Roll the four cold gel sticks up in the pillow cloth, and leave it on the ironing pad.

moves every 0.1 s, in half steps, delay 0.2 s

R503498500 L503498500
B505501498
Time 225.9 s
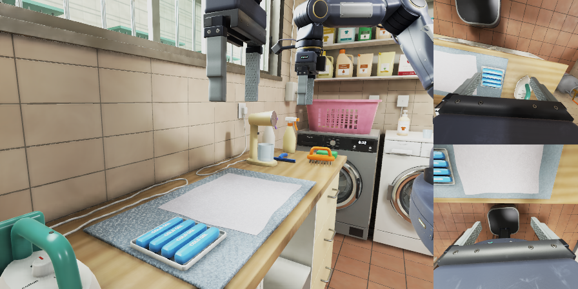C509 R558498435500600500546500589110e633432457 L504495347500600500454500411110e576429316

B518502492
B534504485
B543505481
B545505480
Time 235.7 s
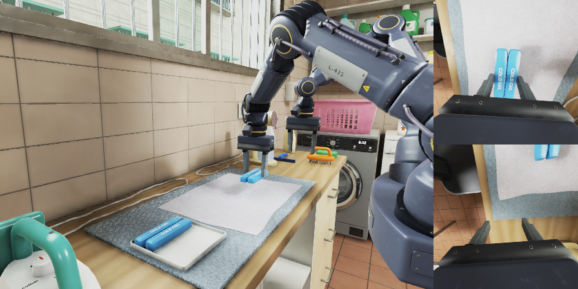C509 R575543489500600500415500552070e640439482 L530557464500600499415500552050e539461396

L500536497503500500520
L500516497
L500504497500500500500
L500498497
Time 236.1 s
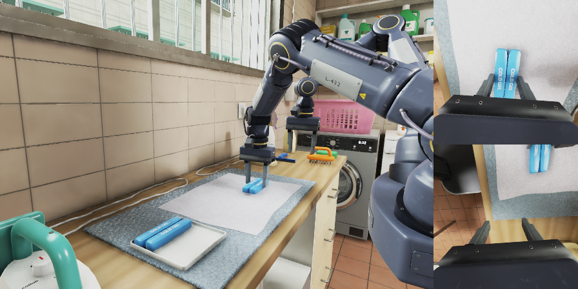C509 R575542489500600500415500552070e640439482 L531567466500600500415500552050e539467400

hold
hold
hold
hold
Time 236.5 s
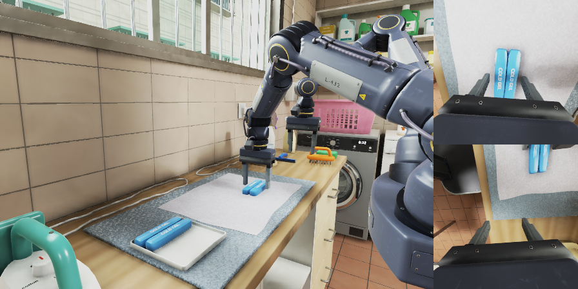C509 R575543489500600500415500552070e640439483 L531567466500600500415500552070e539467400

hold
hold
L500498497
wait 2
L499464496
L496434490
L481430468
L461448441
L442472420e464470432
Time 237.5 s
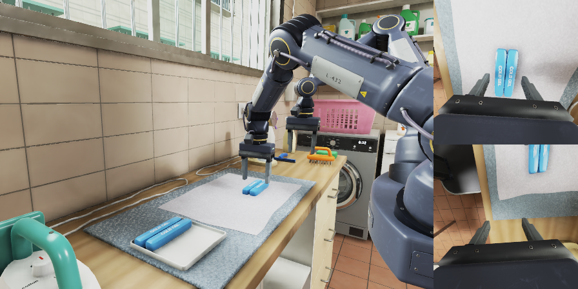C509 R575543489500600500415500552070e640439483 L531561466500600500415500552070e540463398

L436492415
L435500410
L437500413500502500500
L435500410
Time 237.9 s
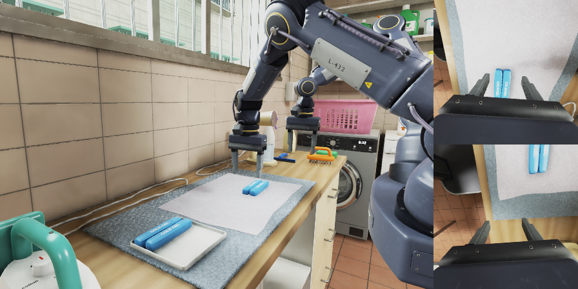C509 R575542489500600500415500552070e640439483 L519554451500600500415500552070e533456384

L435500410
L435500410
L437498413500502500500
L436498412
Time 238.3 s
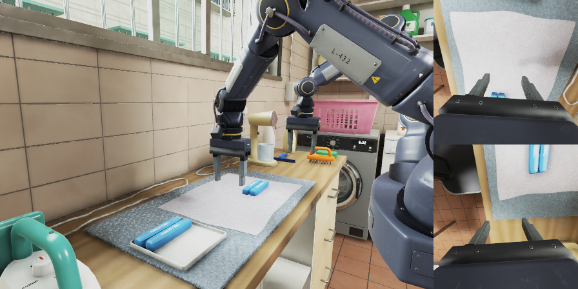C509 R575542489500600500415500552070e640439483 L505554433500600500415500553070e527453371

L437500413
L436500412
L436500412499502501500
L436500412
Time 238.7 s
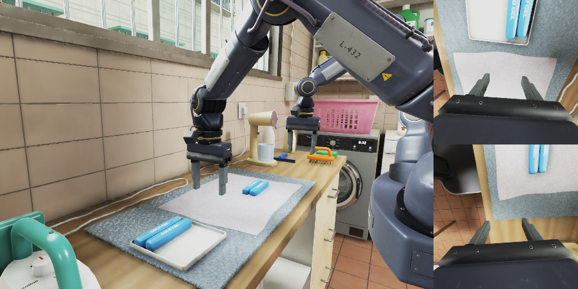C509 R575542489500600500415500552070e640439483 L491554415501600501416500554070e524452358

L436500412
L442500418
L448500428
L470500457
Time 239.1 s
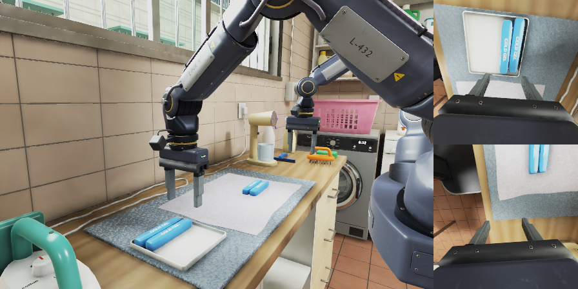C509 R575542489500600500415500552070e640439483 L477555397500600500416500555070e521454347

hold
hold
hold
hold
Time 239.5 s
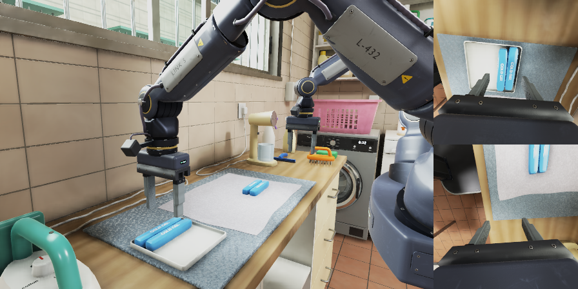C509 R575542489500600500415500552070e640439483 L469555387500600500416500554070e519455342

hold
hold
L501498501
hold
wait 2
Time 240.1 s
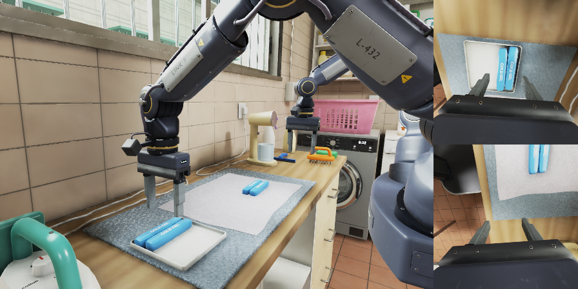C509 R575542489500600500415500552070e640439483 L469555387500600500416500554070e519455343

L503520500
L503538500
L501542499
L500536500
L501530499
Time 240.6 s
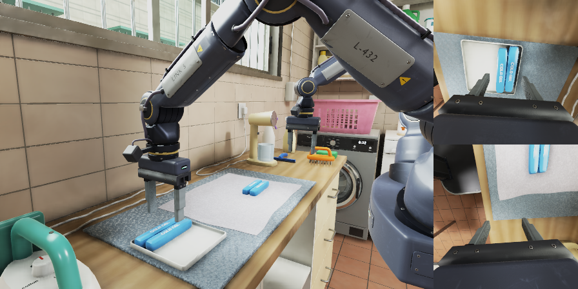C509 R575542489500600500415500552070e640439483 L469559388500600500416500554070e518457344

L503524500500500500474
L501514499
L501506499
hold
